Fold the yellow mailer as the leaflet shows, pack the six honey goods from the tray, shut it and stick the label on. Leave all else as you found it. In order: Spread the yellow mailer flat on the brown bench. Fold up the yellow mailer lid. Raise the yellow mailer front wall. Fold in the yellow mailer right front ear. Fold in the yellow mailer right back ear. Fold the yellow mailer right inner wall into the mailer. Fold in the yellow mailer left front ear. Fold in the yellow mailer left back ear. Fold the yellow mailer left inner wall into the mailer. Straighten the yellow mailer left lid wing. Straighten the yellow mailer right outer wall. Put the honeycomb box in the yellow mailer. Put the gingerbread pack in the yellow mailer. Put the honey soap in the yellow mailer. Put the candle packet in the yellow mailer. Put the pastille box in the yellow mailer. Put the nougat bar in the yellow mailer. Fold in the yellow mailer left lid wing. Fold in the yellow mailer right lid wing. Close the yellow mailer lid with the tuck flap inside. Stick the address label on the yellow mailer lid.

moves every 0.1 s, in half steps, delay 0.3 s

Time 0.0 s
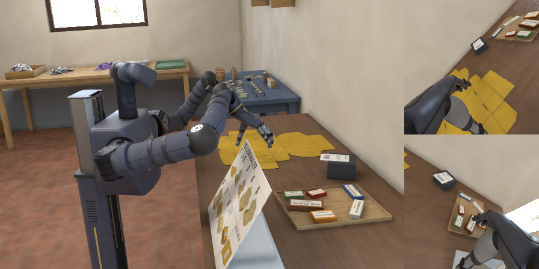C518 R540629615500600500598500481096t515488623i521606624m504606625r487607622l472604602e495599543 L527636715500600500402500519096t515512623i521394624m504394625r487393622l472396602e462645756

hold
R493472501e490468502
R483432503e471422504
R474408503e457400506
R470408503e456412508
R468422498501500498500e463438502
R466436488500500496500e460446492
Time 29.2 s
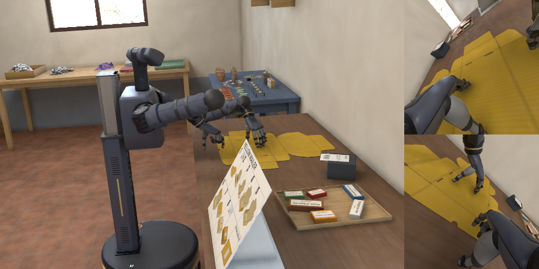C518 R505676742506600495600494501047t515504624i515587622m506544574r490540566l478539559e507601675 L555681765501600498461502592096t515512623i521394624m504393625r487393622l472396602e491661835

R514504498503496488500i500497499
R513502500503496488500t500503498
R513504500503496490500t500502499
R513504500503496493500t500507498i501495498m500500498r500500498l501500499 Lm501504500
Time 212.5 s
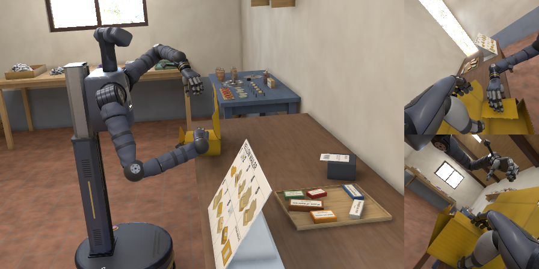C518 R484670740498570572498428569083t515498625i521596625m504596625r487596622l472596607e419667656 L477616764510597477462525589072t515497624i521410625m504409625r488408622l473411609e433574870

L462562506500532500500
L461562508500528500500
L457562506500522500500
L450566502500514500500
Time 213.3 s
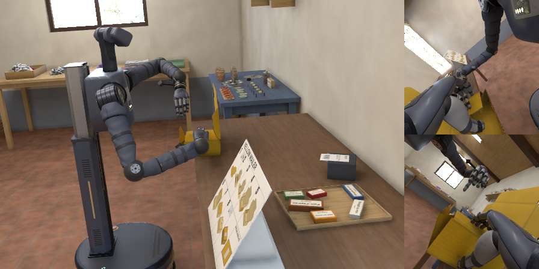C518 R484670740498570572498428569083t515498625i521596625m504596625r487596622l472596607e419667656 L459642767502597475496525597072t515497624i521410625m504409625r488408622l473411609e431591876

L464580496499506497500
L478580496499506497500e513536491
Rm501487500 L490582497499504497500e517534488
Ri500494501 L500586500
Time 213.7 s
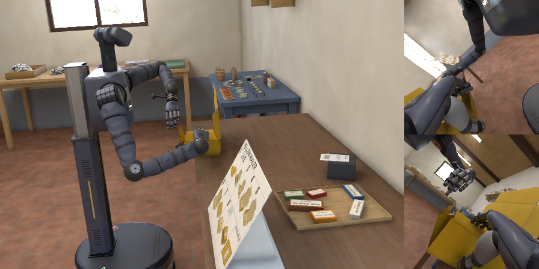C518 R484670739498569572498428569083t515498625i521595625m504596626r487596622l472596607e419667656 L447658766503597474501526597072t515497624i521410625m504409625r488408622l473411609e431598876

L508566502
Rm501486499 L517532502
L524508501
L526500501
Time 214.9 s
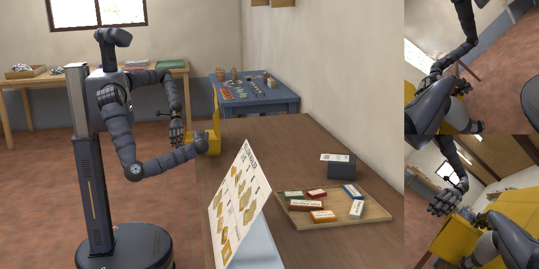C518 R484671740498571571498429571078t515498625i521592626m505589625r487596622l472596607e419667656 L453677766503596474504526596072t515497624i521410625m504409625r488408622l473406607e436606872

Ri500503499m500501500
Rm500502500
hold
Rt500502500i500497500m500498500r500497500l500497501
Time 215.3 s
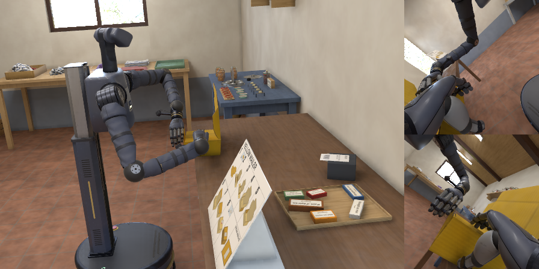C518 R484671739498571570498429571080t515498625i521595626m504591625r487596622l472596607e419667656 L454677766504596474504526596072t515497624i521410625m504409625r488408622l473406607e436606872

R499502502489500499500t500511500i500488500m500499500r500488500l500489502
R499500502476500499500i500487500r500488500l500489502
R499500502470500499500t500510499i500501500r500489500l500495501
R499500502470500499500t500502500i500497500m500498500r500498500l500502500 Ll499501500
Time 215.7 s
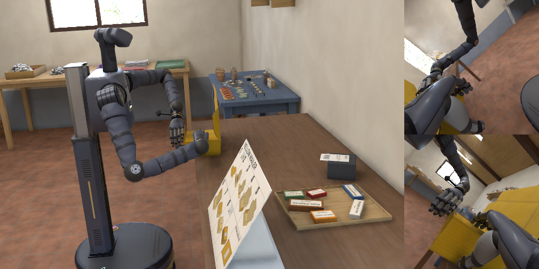C518 R484671739498571570498430571080t515499625i521594625m504593625r487595622l473593608e420667655 L454677766504596474504526596072t515497624i521410625m504409625r488408622l472406608e436606872

R499502502470500499500t500502500m500497500r500499500
R499502502471500499500t500504500i500492500m500494500l500498500 Ll499502501
R499502502482500500500i500493500l500496500
Rt500505500i500493500m500495500l500496500
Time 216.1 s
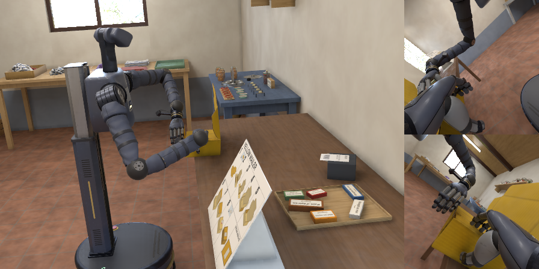C518 R484672739499585553497447585066t515509624i521590625m504591625r487585622l472587609e426662651 L454677766504596474504526596072t515497624i521410625m504409625r488408622l472407608e436606872

R500502500t500504500i500493500m500495500r500499500l500496500 Ll499501500
Rt500504500i500493500
Rt500504500i500493500m500496500r500499500l500497500
Ri500493500m500496500 Ll499498499
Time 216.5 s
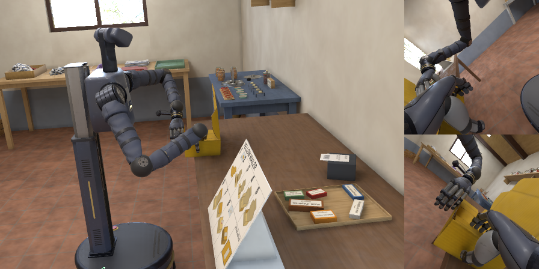C518 R484672739499590543497457590057t515514624i521585625m504586625r487584622l473583609e428660651 L454677766504596474504526596072t515497624i521410625m504409625r488408622l472408608e436606872

Rt500505500r500499500l500498500
Rt500505499m500496500l500498500 Ll499497499
Rt500506499i500494500r500499500
Ri500494500l500498500 Ll499496498
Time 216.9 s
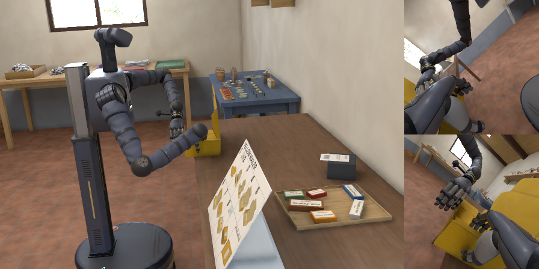C518 R484672739499590543497457590053t515515625i521583625m504584625r487584622l473579609e428660651 L454677766504596474504526596072t515497624i521410625m504409625r488408622l473411609e436606872

Ri500494500r500499500 Ll499495498
Rm500497500 Ll499495498
Ll499495498
R500500500496500500500t501506500r500499500 Ll498495498
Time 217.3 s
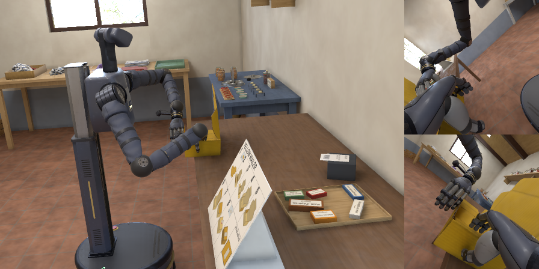C518 R484672739499590543497457590051t515516624i521581626m504582625r487583622l473577609e428660651 L454677766504596474504526596072t515497624i521410625m504409625r488408622l473410609e436606872

R500502500485500499500 Ll498495498
R500502500476498499500t501507499i500494499m500497499l500499500
R500502500472500498500i500494499m500497499r500499500l500498500
R500504500471500499500i500494499m500497499
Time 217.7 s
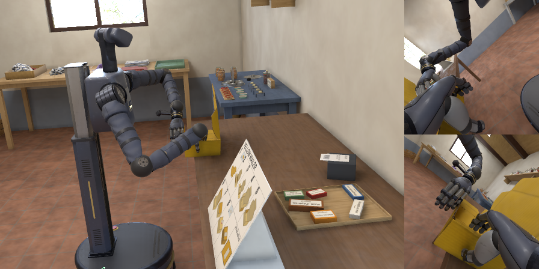C518 R484672739499591541497459591049t515516624i521580626m504581626r487582622l473577609e430659650 L454677766503596474504526596072t515497624i521410625m504409625r488408622l473407608e436606872

R500504500471500499500t500504500m500497500l500498500 Ll499498499
R500504500474500499500i500495500r500499500
R500502500485500499500t500503500i500495500m500498500l500498500 Ll499499499
Rt500503500i500495500m500497500l500498500
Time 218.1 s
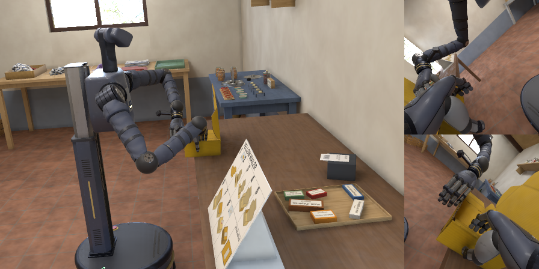C518 R484673739499598522497478598042t516521624i521577625m504578625r487581622l472575609e437655651 L454677766503596474504526596072t515497624i521410625m504409625r488408622l472406607e436606872

Ri500495500r500499500l500498500
Rt500503499i500495500m500497500l500498500
Rt500504499i500495500l500498500
Ri500495499m500497500r500499500l500498500
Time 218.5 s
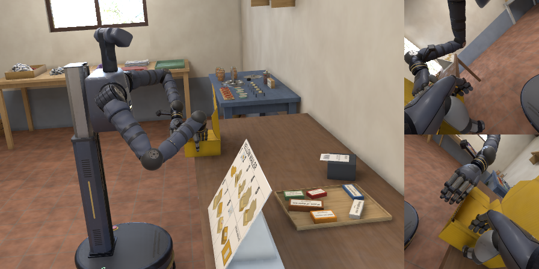C518 R484673738500599512497488599037t516523624i521575625m504576625r488580622l472573609e439654652 L454677766503596474504526596072t515497624i521410625m504409625r488408622l473408608e436606872

Ri500495499m500498500
Rt500506499i500495499m500498500r500499500l500499500
Rt500507499i500494499r500499500
R499502497496500498500t500508499m500498500
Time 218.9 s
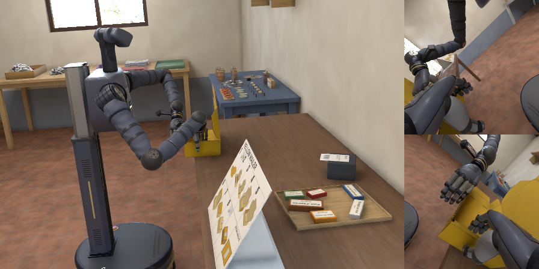C518 R484673738500599512497488599035t516523624i521573625m504574625r488579622l472570609e439654652 L454677766503596474504526596072t515497624i521410625m504409625r488408622l473408608e436606872

R499504497492500498500t500509498i500493499m500497499r500498500l500499500
R499506497489500499500t501510498i500492499m500496499
R500506496488500501500t501510498i500491499m500496499r500498500l500498500 Ll498496498
R500508496488500501500t501510498i500491498m500496499r500498500
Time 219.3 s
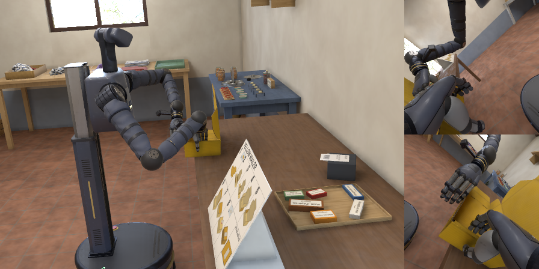C518 R484674738500599511497489599032t515526624i521572625m504573625r488578622l472570609e440653652 L454677766503596474504526596072t515497624i521410625m504409625r488408622l473408608e436606872

R497508496489500499500t501510498i500491498m500496499r500498500l500498500
R499506497493500501500t501510498i500491498m500496500r500498500l500498500
R498504499t501510497i500491498m500497500r500497499l500498500
Rt501511497i499490498m500496500l500498500
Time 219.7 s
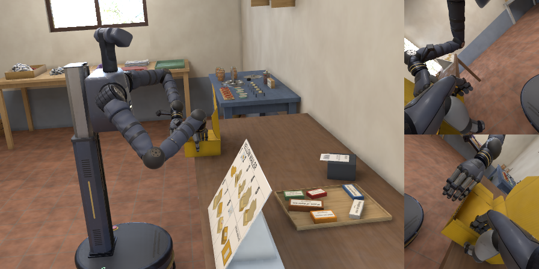C518 R484675736500600501497499600020t516532622i521567625m504568624r488576622l472568609e442652653 L454677766503596474504526596072t515497624i521410625m504409625r488408622l472407608e436606872

Rt502513496i499489497m500495499r500497500l500498500
Rt502514496i499488497
R499506497498498499500t502516495m500495498r500498500l500498500
Rt502517494i500487496m500495498r500497500 Ll499497498
Rt502518494i500486496m500494498 Ll499497498
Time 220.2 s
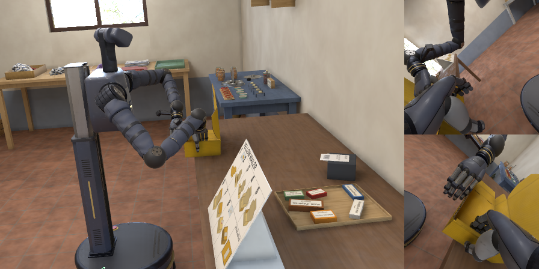C518 R484675736500600500497500600019t515532623i520566625m504567625r488572621l472565609e442652653 L454677766504596474504526596072t515497624i521410625m504409625r488408622l472407608e436606872

Rt503519494i500485496r500497500 Ll499497498
Rt503520493r500497499 Ll499497498
Ll499496498
Rt503522492i500483495m501493498r500497500 L493494514
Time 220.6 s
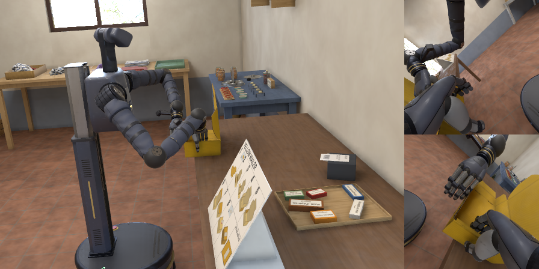C518 R484675736500600500496500600018t515533623i521566625m504566624r488569621l472563609e442652653 L454677766504596474504526596072t515497624i521410625m504409625r488408622l472407608e436606872

R498508499 L479482543l498496497
R498510499t503523491i499482494m501492498r500498500 L474474563500496500500l499498499
R498512499t503524490m500492497r500497499 L479470566502492501500l499500500
R498514499t503526489i499482494m500492497 L486472565503486504500l501500500
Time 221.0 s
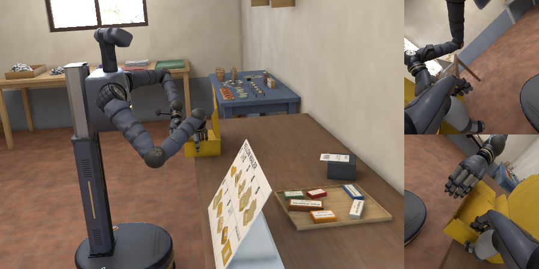C518 R484675736500600500496500600018t516533623i521565625m504566624r488566621l472563609e442652653 L451675772504597474504526597072t515497624i521410625m504409625r488408622l472407608e431605875

R499516497 L491472565502478505500l500499500
Rt504528488i500481493m500492497 L493472565503474504500
L495472566503474504500
Rt504529487i499480493m500491497 L499472566503474504500
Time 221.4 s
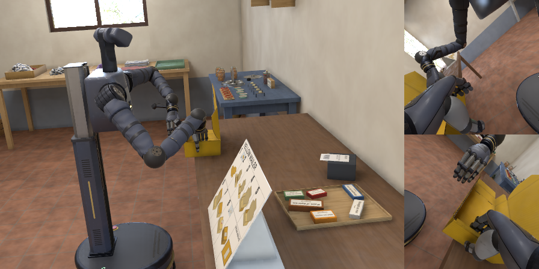C518 R484675736501600500496500600017t516533623i521565625m504566624r488565621l472563609e442652653 L448669786505597476491525596072t515497624i521410625m504409625r488408622l473408608e411602885

R499516497t504531486i499479493 L502472565502472505500
L504472564504472506500
Rt504532484i500478491m501490496r500497500 L507472563505474504500
L508480548503480504500
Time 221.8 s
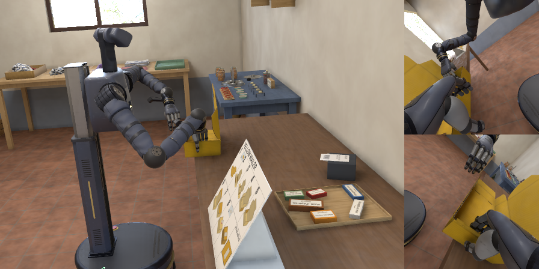C518 R484675736501600500496500600017t515533623i520565625m504566624r488565621l472563609e442652653 L447663799507597478473523594072t515497624i521410625m504409625r488408622l472407608e388600888

Rt505533483i499477491 L507492523
Rr501496499 L505498504
hold
hold
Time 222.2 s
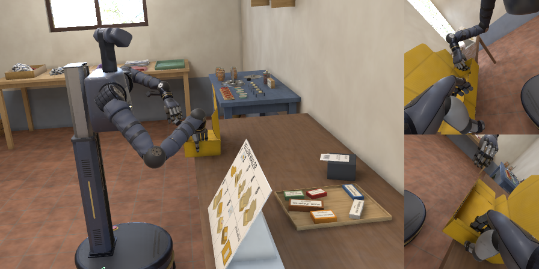C518 R484675736501600500496500600017t515533623i521565625m504565624r487565621l472563609e442652653 L448659809508598481460521589072t515497624i521410625m504409625r488408622l472407608e376600888

hold
hold
L504502500
hold
